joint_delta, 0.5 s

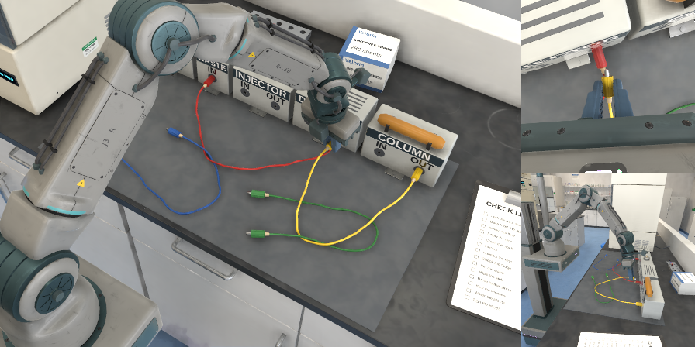R joints 5 45 -23 89 30 38 -30, 648 -209 889, 24 -5 -97, -20 -98 0, 13. Torso joints 504. Base. Camera -118 -475 1804, 53 30 -79, 52 -85 3

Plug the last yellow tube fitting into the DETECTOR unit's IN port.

R452500539529503466441487
